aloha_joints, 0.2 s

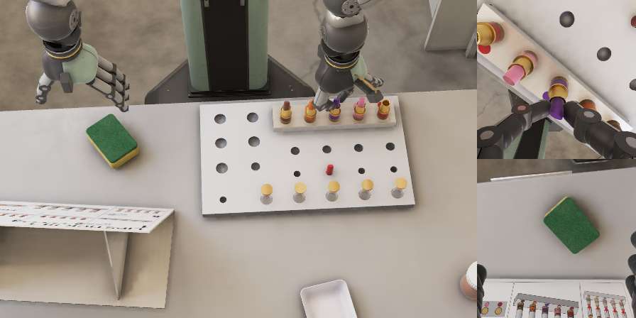R joints -34 142 36 124 -57 27 73, 450 -251 1076, 0 0 -100, 0 100 0, 126, tips 0 -75 145, 23 74 147, 0 74 147, -23 74 147. L joints 118 42 -121 126 -72 11 -64, 425 215 992, -3 4 -100, 60 -80 -5, 8, tips 0 14 144, 23 -88 141, 0 -12 146, -23 -85 141. Torso joints 764. Base. Camera 1197 31 2255, -46 0 -89, 3 100 -2
[2.059, 0.739, -2.103, 2.192, -1.256, 0.200, -1.118, 0.06, 0.000, 0.014, 0.144, 0.023, -0.088, 0.141, 0.000, -0.012, 0.146, -0.023, -0.085, 0.141, -0.587, 2.477, 0.626, 2.159, -0.989, 0.479, 1.276, 1.00, 0.000, -0.075, 0.145, 0.023, 0.074, 0.147, 0.000, 0.074, 0.147, -0.023, 0.074, 0.147, 0.764, 0.000, 0.000, 0.000]

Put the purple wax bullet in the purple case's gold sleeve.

[2.060, 0.740, -2.103, 2.191, -1.257, 0.201, -1.120, 0.05, 0.000, 0.014, 0.144, 0.023, -0.090, 0.140, 0.000, -0.012, 0.146, -0.023, -0.086, 0.141, -0.587, 2.477, 0.626, 2.159, -0.989, 0.480, 1.276, 1.00, 0.000, -0.075, 0.145, 0.023, 0.074, 0.147, 0.000, 0.074, 0.147, -0.023, 0.074, 0.147, 0.764, 0.000, 0.000, 0.000]
